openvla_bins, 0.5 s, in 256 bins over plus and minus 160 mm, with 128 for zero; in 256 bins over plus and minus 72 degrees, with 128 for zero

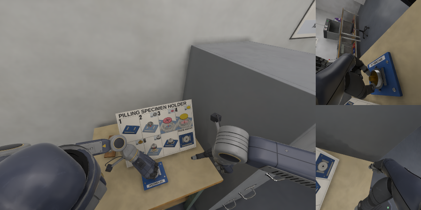R 197 223 475, -40 55 74, 92 25 31, 96, tips 15 -12 123, 21 106 124, 4 106 125, -13 107 122, -28 104 102. L -26 323 573, 40 48 78, -63 -47 62, 11, tips 14 -28 124, 15 -66 125, 7 -43 69, -10 -40 63, -22 -39 57. Base. Camera 652, 0 -78 -62

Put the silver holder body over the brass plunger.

127 131 122 129 126 129 255 128 128 128 128 128 128 128 128 128 128 128 128 128 128 128 127 121 123 128 128 128 53 129 133 128 128 123 128 127 128 130 128 128 128 128 128 129 128 128 128
